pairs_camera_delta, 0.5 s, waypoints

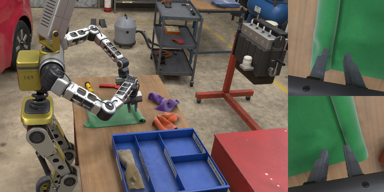R -69 84 2007, 0 78 62, 97 -14 18, 28. L -119 -16 2182, 7 92 39, -97 15 -18, 29. Base. Camera 1130, 7 -87 -49

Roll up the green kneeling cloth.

R: position x=+19 y=+1 z=+5 rotation rx=-4.3 ry=-9.5 rz=+16.8 grip=+3 | L: position x=+18 y=-1 z=+5 rotation rx=-4.8 ry=-9.8 rz=+16.7 grip=+3 | base forward=+0 left=+0 turn_left=+0.0
